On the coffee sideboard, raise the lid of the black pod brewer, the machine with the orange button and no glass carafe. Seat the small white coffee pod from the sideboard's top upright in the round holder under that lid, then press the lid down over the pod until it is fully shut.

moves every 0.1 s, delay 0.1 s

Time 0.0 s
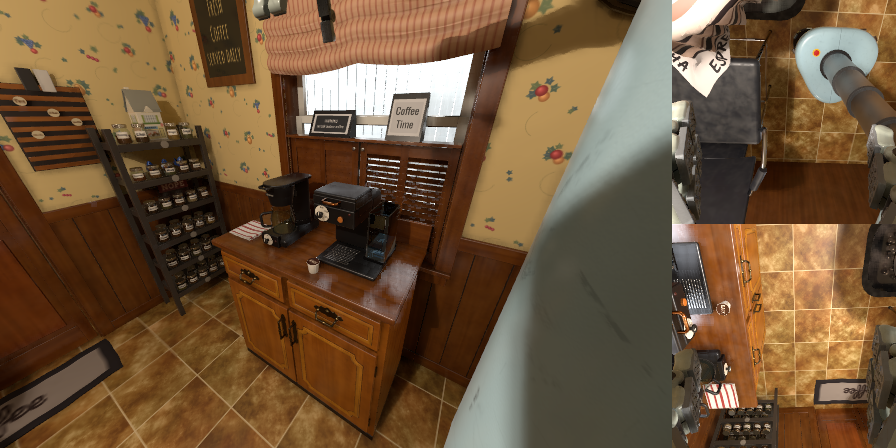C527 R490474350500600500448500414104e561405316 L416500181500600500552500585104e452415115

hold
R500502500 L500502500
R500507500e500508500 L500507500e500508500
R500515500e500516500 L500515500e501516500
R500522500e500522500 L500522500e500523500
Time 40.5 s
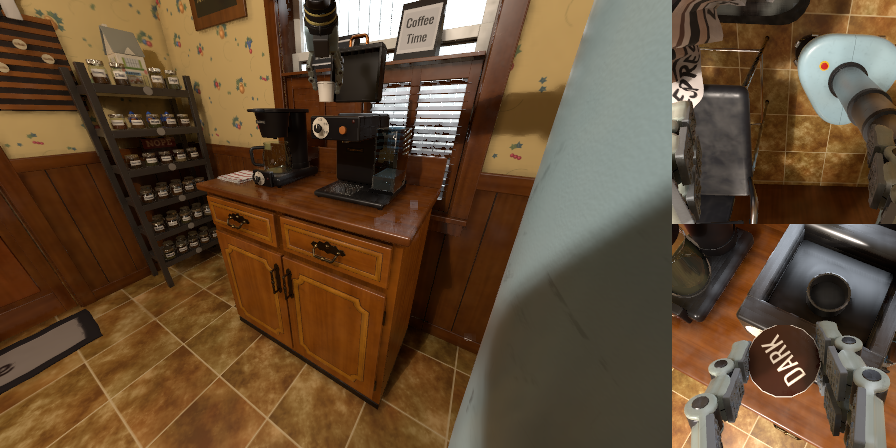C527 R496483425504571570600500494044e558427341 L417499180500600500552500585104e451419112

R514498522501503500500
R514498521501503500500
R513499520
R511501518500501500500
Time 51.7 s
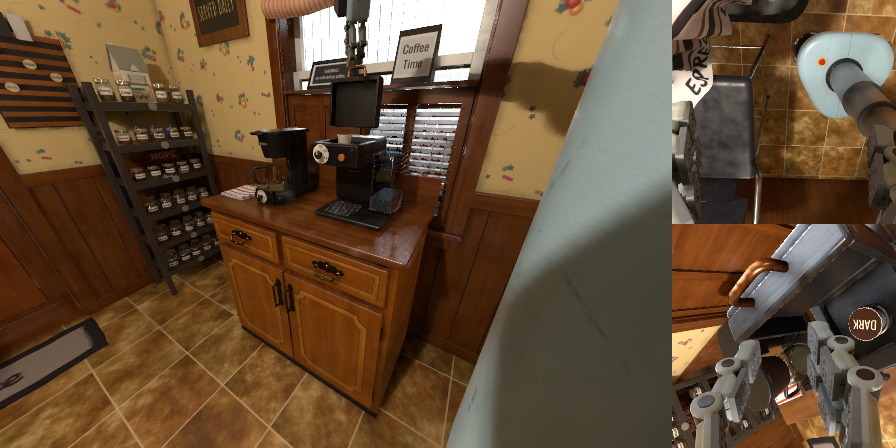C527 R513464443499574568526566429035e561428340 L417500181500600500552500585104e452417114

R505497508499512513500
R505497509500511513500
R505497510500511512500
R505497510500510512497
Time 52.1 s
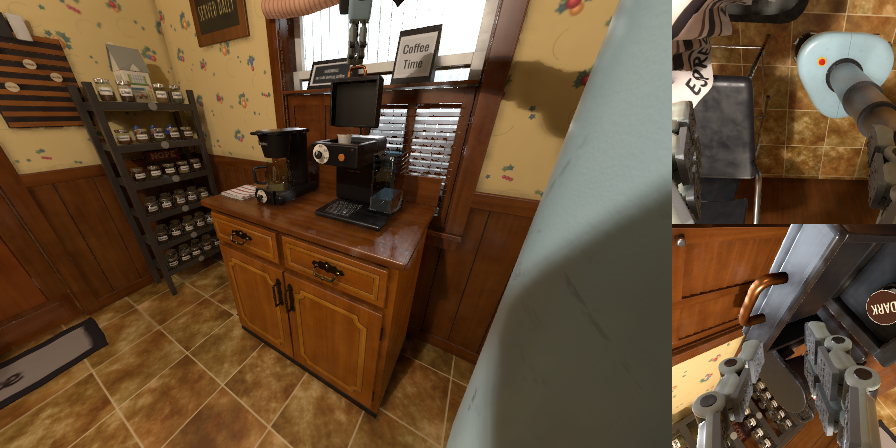C527 R514463446496574567502567426031e559429341 L417500181500600500552500585104e452417114

R504497509500510511500
R504498508500510511500
R504499508500509510500
R505499509500508510497
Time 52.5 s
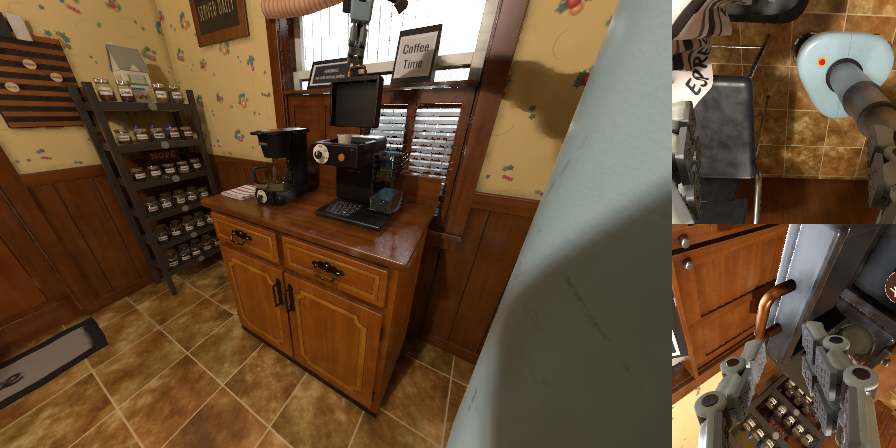C527 R516462450494573568480566427028e558430342 L417500181500600500552500585104e452417114

R505499509500508509500
R504499508500508508500
R503499506500507507500
R503499505500505506500
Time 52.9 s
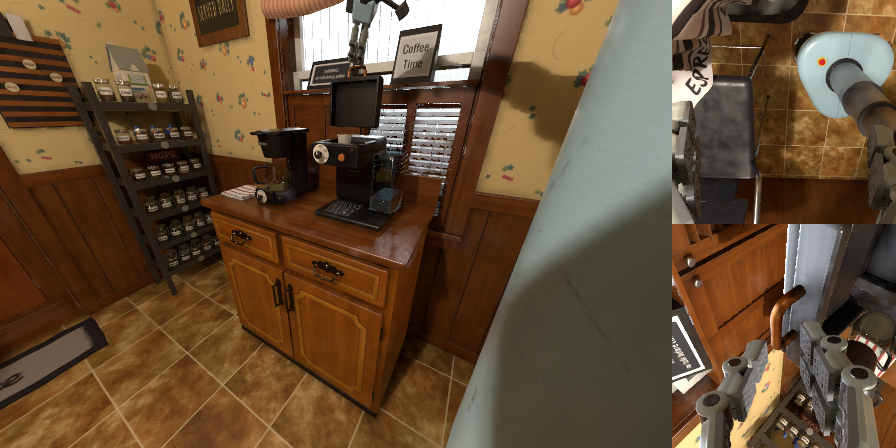C527 R518462454493573568464562430025e556431344 L417500181500600500552500585104e452417114

R502499503500503504500
hold
hold
hold
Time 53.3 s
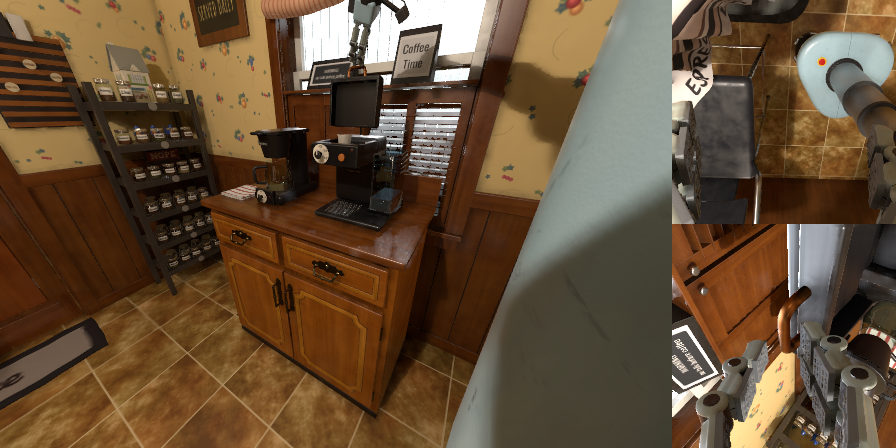C527 R518462455492572568458560432025e556431344 L417500181500600500552500585104e452417114

R500500500
hold
R500502502
R500504504
R499505506
R500506506
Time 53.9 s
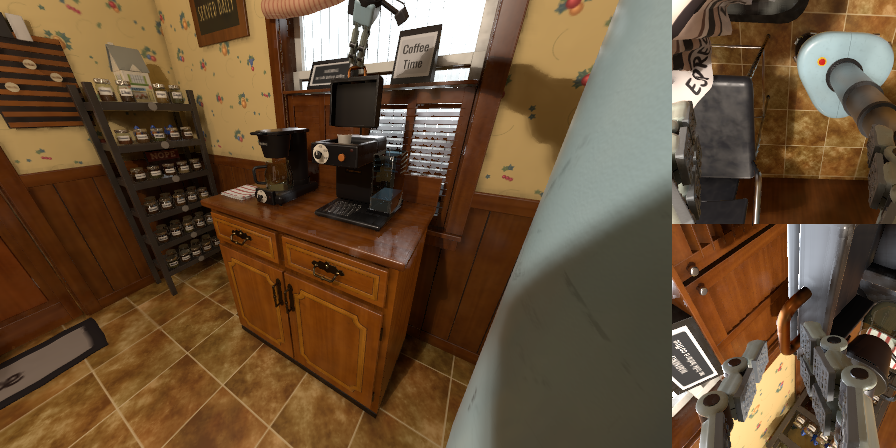C527 R518463456492572568458560432025e554432345 L417500181500600500552500585104e452417114

R500507506
R500508507
R499507508
R499507507
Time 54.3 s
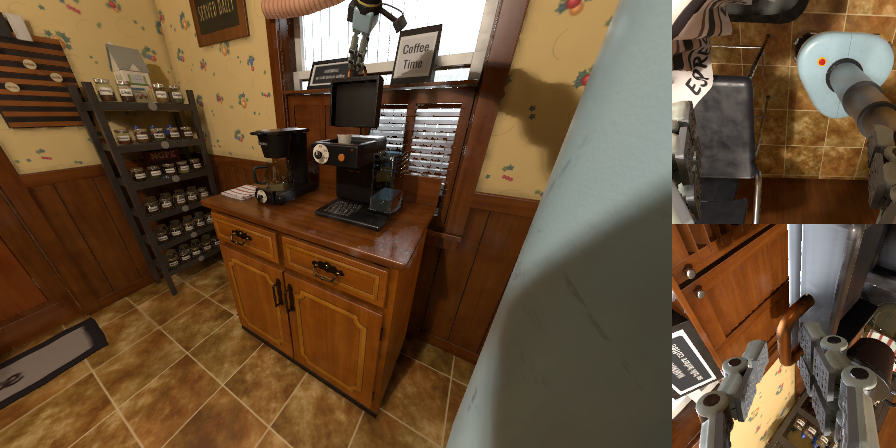C527 R518466458492573568458560432025e552433346 L417500181500600500552500585104e452417114

R499506506
R500505504
hold
R500502502
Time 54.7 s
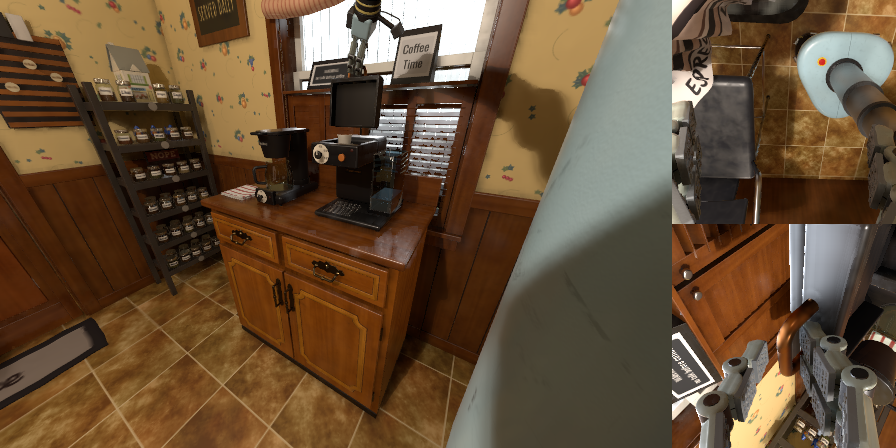C527 R518468461492572568459560432024e549435348 L417500181500600500552500585104e452417114

R501502502500500500475
hold
hold
hold
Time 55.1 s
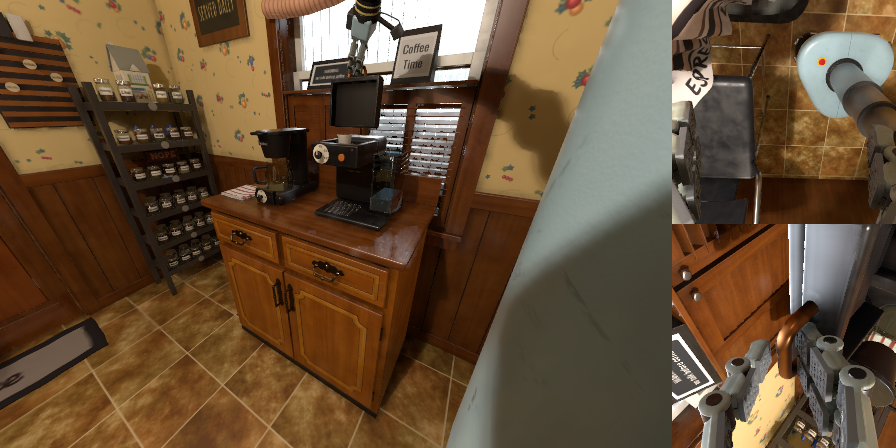C527 R518469461492573568459560431012e549436348 L417500181500600500552500585104e452417114

hold
R501499502
hold
hold
R499499499
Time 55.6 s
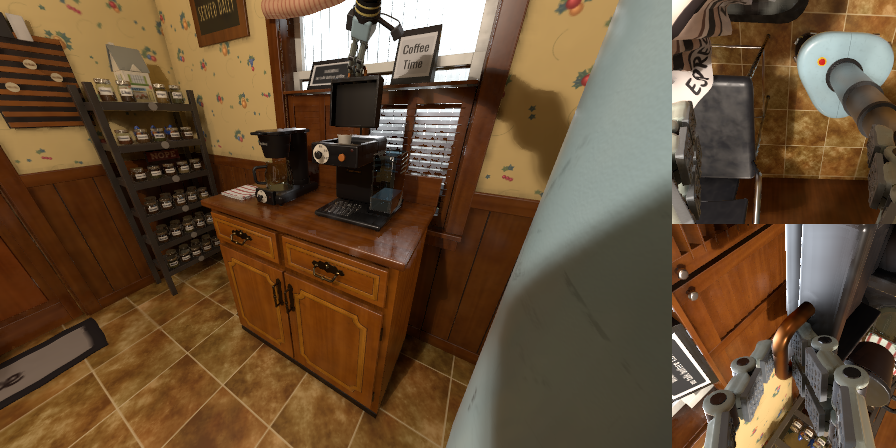C527 R518469461491573568460560431011e549436348 L417500181500600500552500585104e452417114

R497499495
R495499491
R494500488
R493500487
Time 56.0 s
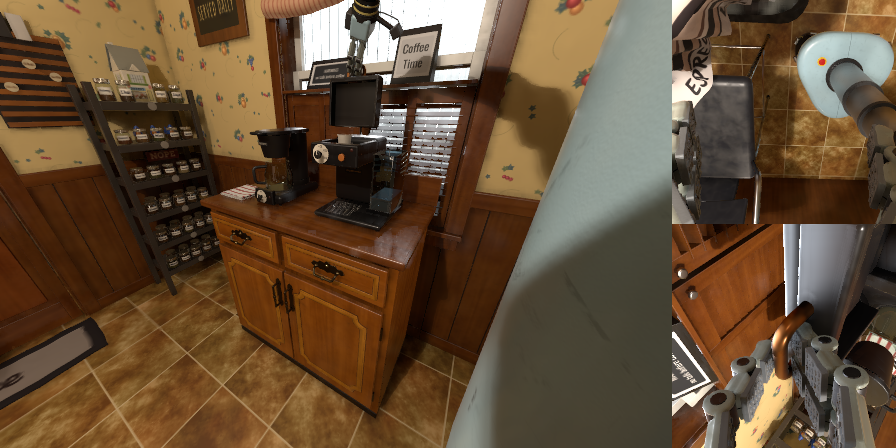C527 R516469459492573568459560431011e552434346 L417500181500600500552500585104e452417113

R493501487501501500500
R492501486
R492502484501500500500
R491503483501500500500
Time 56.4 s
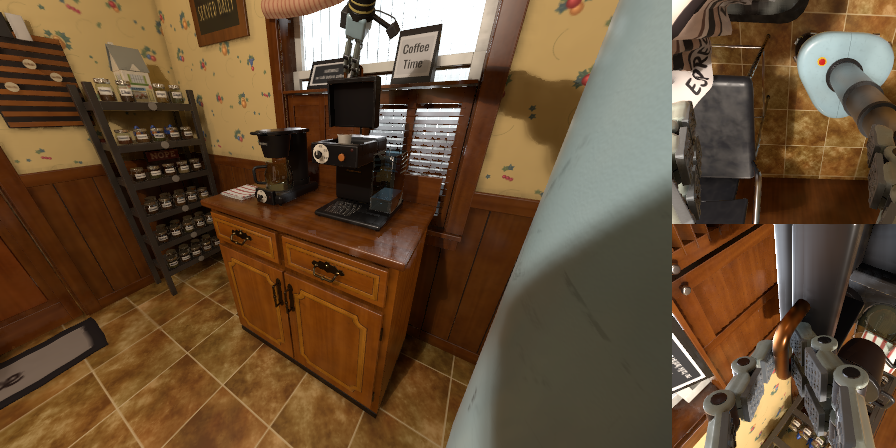C527 R513470453493572569460561432010e557432344 L417500180500600500552500585104e452417113

R490505482502500500500
R490506481502501500500
R490507481503501499500
R490508482503500499500
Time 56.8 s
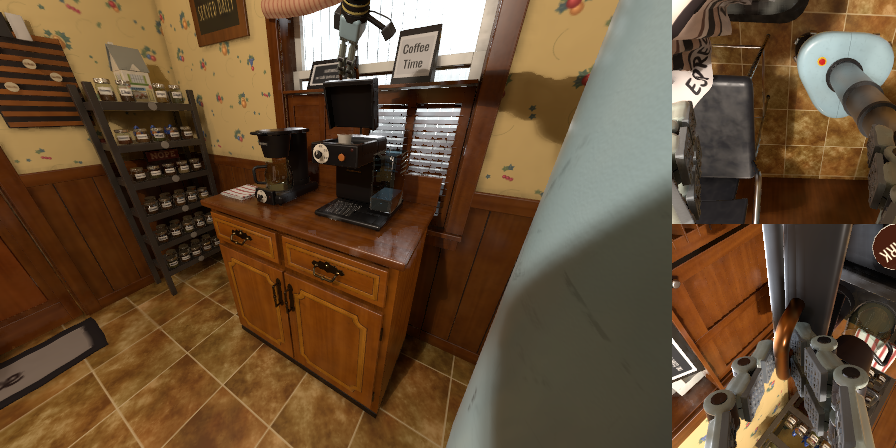C527 R509473446494570571460564434010e562432343 L417500181500600500552500585104e452417113

R489510482504500498500
R490511483504500498500
R490511483505501498500
R490512484505500498500
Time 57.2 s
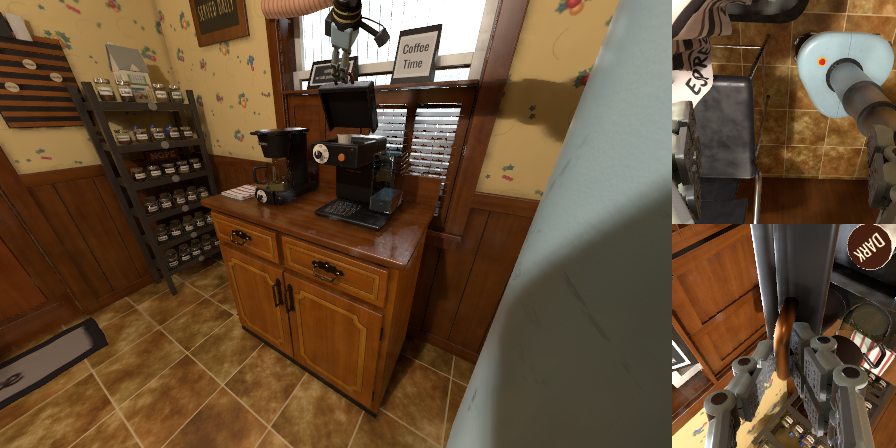C527 R505477439496566575463569437009e565433343 L417500181500600500552500585104e452417114

R490514484505500498500
R490515484506500497500
R491516485507500497500
R491517486507500497500
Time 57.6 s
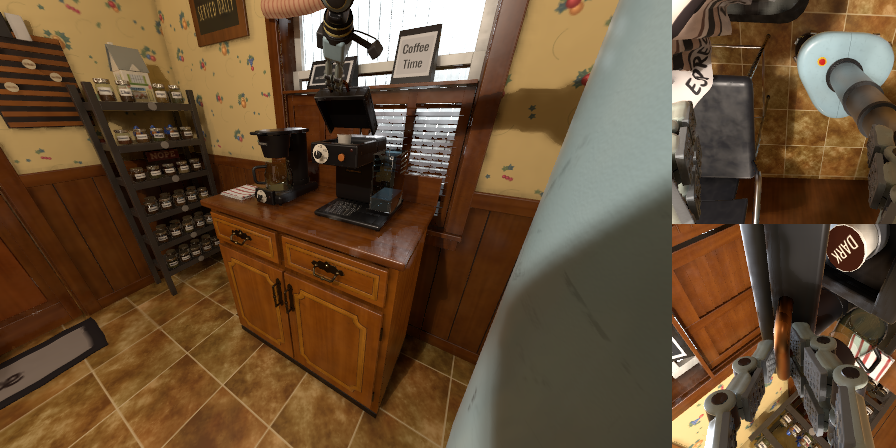C527 R501483433499560580466575443009e566435343 L417500181500600500552500585104e451417113

R492518487508500496500
R493518489508500496500
R493518490508500496500
R494518491508500496500
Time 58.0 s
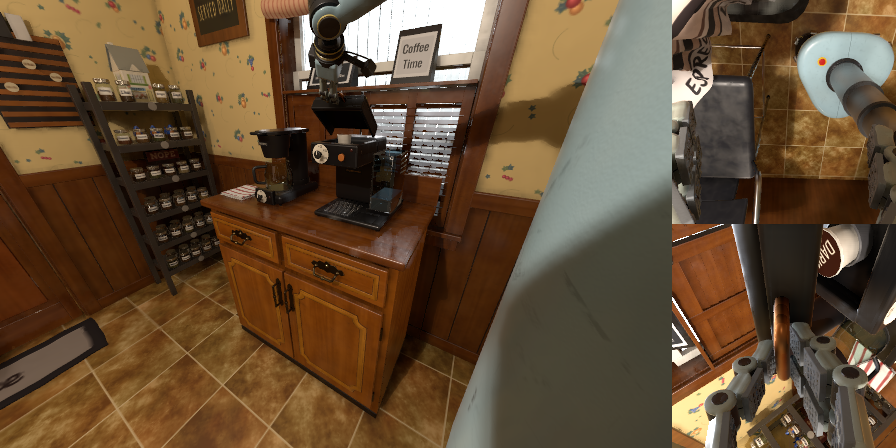C527 R498491429502551586471583452009e563437345 L417500180500600500552500585104e451417113

R494518492508500495500
R495517493508500496500
R495517494508500496500
R496516495507500496500
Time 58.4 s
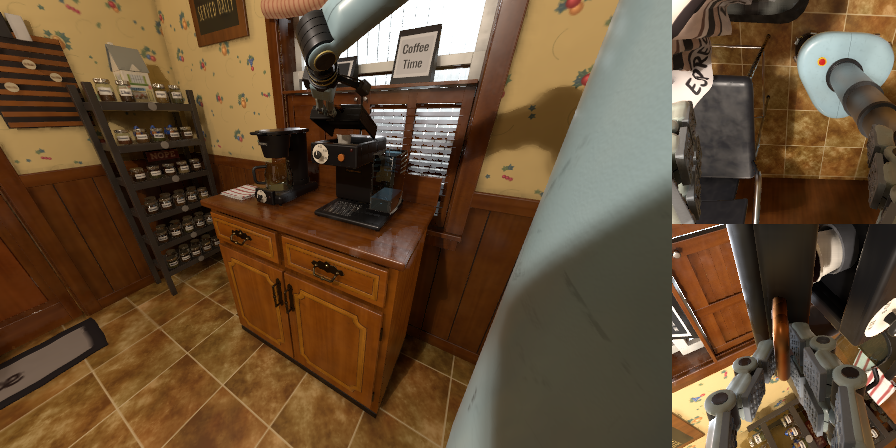C527 R496498426506541591477589461008e556437347 L417500181500600500552500585104e452417114

R497515496507500496500
R498514497506500497500
R498512497506500497500
R498510498505500498500
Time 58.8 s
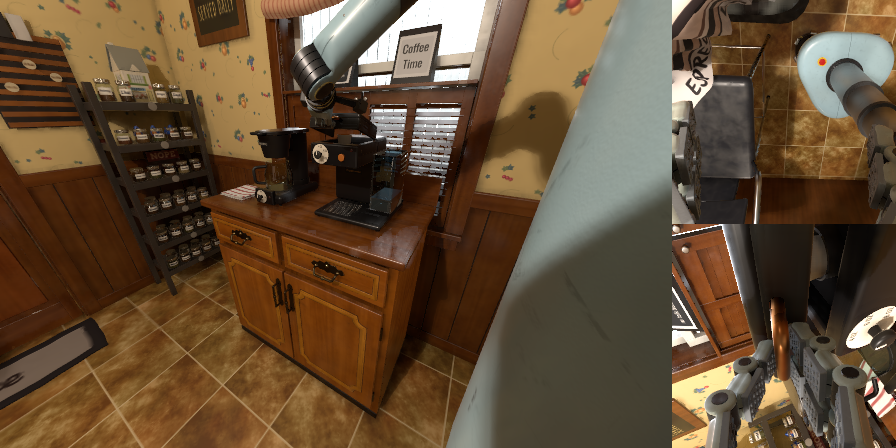C527 R495505425508532594482594470008e549438349 L417500181500600500552500585104e451417114

R499509498504499498500
hold
R499502499
hold
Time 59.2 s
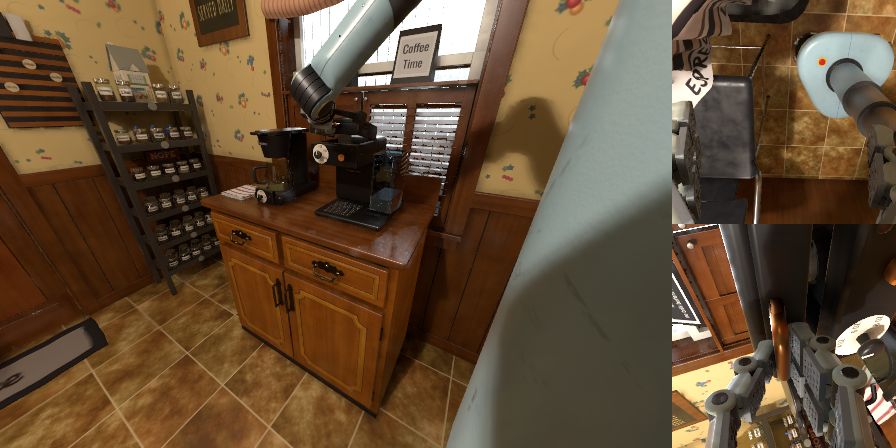C527 R495508425508528596485595474008e547439349 L417500181500600500552500585104e451417113

R499499499
R499499499
R499500499502500500500
R499502500503500499500
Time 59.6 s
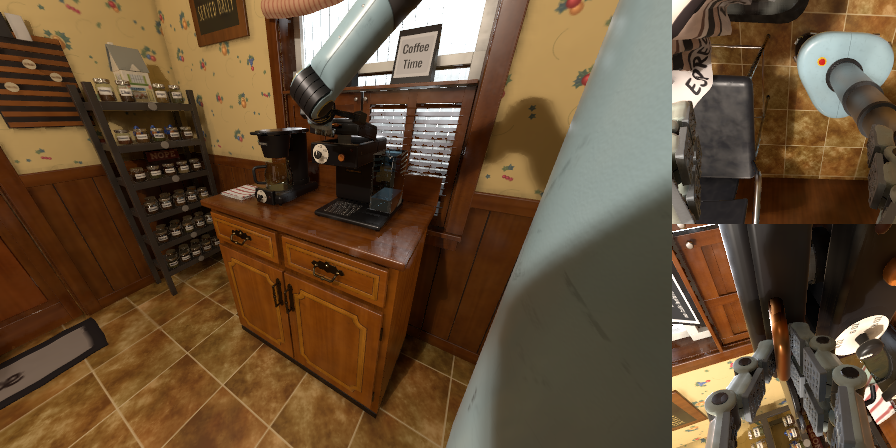C527 R495508425508527596485595474008e546439349 L417500181500600500552500585104e451417113

R499504500503500499500
R499504499503500499500
R499504499503500498500
R499504499504500498500
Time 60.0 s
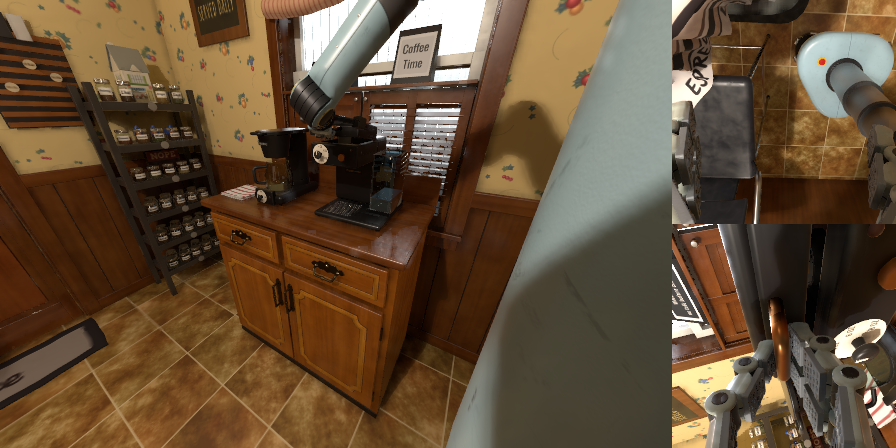C527 R495510425509524597487596477008e544440350 L417500181500600500552500585104e451417114

R499504499504500498500
R499504500503500499500
R499503499503500499500
R499503499503500499500
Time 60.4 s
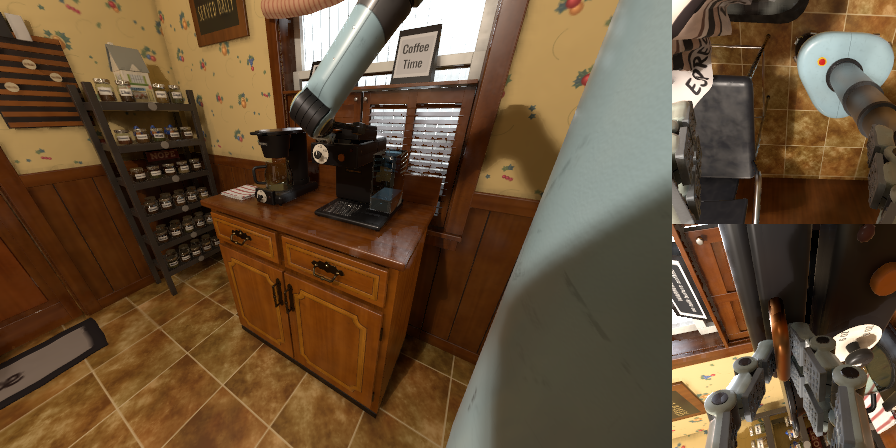C527 R495512425509519598489598482008e539441350 L417500181500600500552500585104e451417114

R500503499503500499500
R500503499503500499500
R500503499502500499500
R500503499502501499500
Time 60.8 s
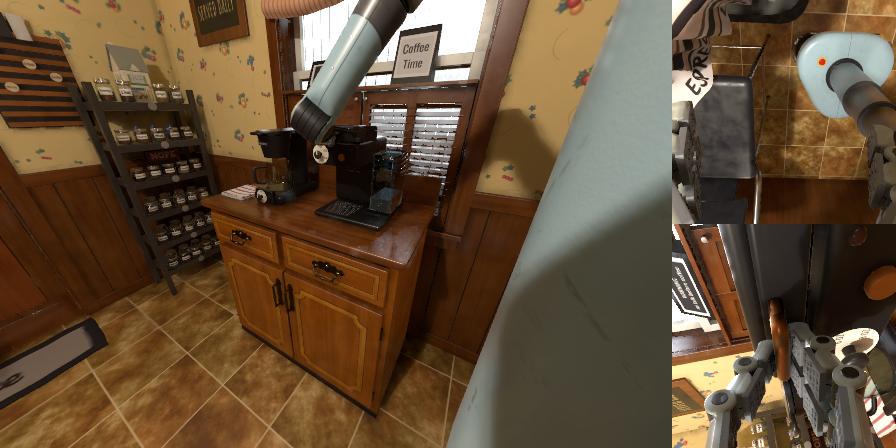C527 R495514425509516598491598485008e537443351 L417500181500600500552500585104e451417113

R500502499502501499500
R500502499502500499500
R500502499502500499500
hold
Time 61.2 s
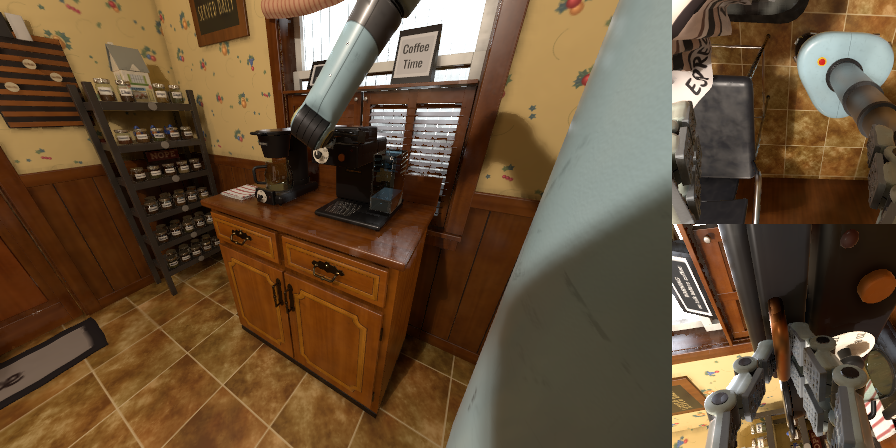C527 R495515425510514599492599487008e535443351 L417500181500600500552500585104e452417114

R500501499
hold
R499501499
R499501499
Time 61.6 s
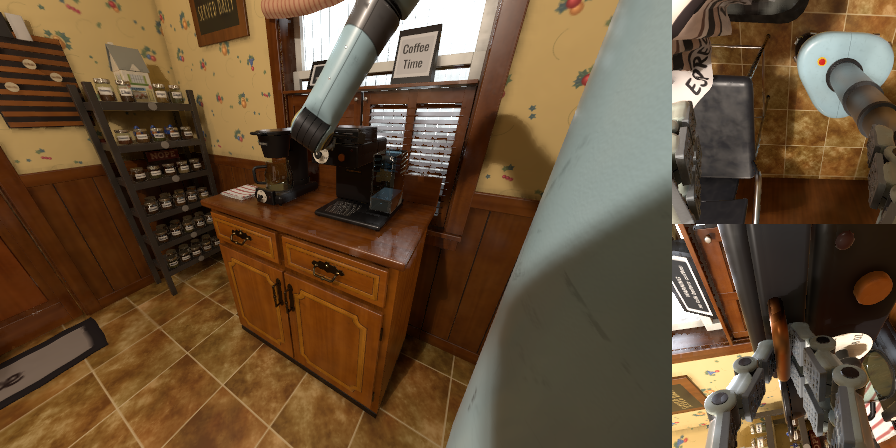C527 R495515425510513599493599487008e534444351 L417500181500600500552500585104e452417114

R499501499
R500501499
R500502499
hold
R500503499
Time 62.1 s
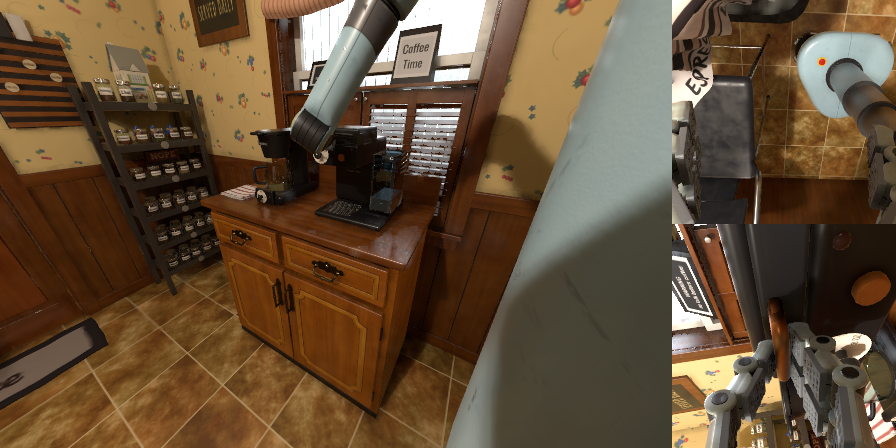C527 R495516425510513599493599488008e533444351 L417500181500600500552500585104e451417114

R500503499500500500500
hold
hold
R500502498500500500517
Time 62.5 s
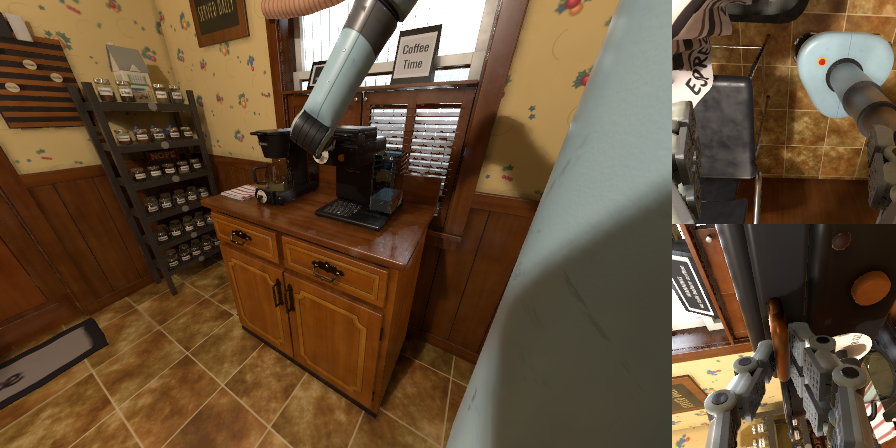C527 R495516425510512599492599488008e533444351 L417500181500600500552500585104e451417114

R500501498
R500499498
hold
hold
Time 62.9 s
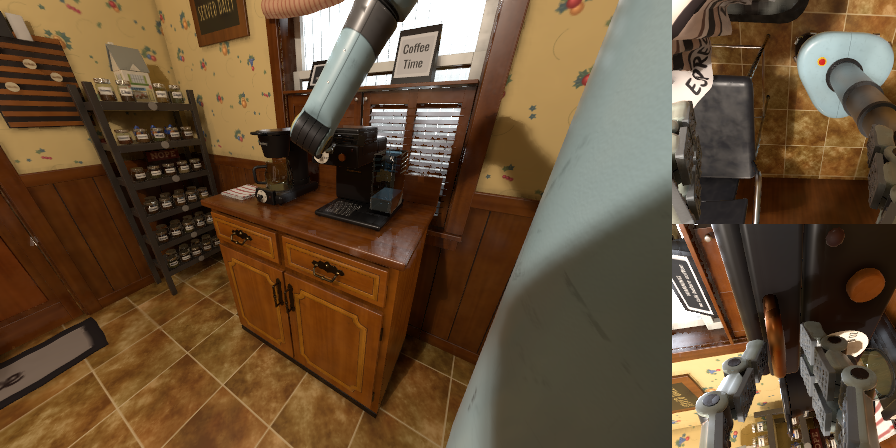C527 R495516424510512599492599488025e533444351 L417500181500600500552500585104e452417114

R501500500500500500503
R501498496
R500496491500500500504
R499496486
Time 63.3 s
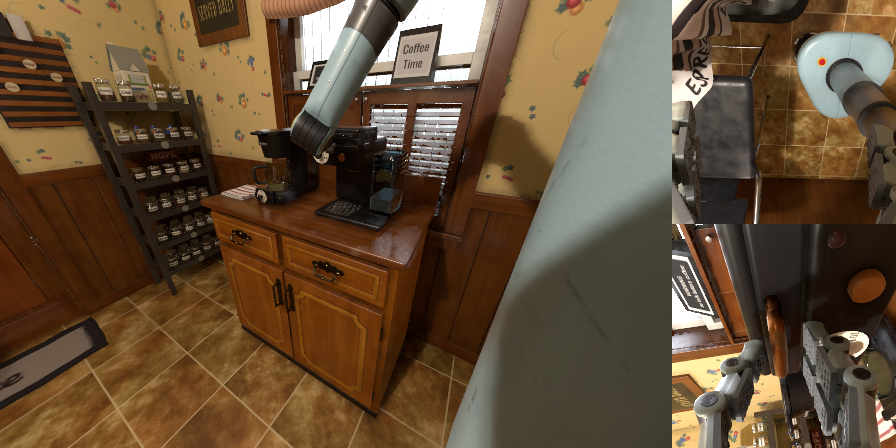C527 R495515423510512599492599488030e534443351 L417500181500600500552500585104e452417114

R498497484500500500509
R498497482
R499497481499501500515
R501497479
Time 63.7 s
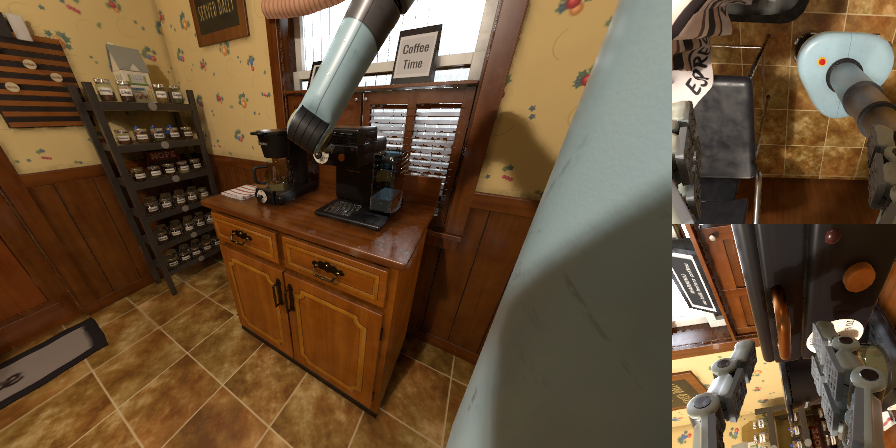C527 R495514416510513599492599488043e533441350 L417500181500600500552500585104e452417114

R501497478499502500518
R500497478
R500497478500501500518
R500498477499501500500
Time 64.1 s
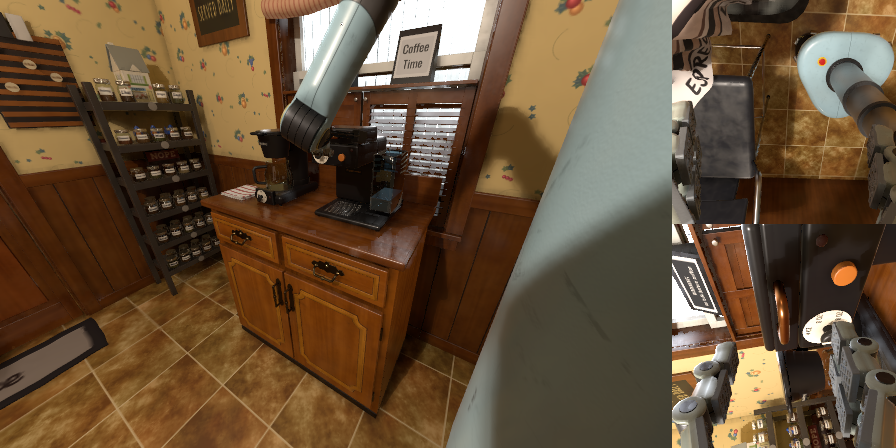C527 R495513407512514598492599487067e531437348 L417500181500600500552500585104e452417114

R501498478499502500517
R501497479
R500497480500502500514
R501497481
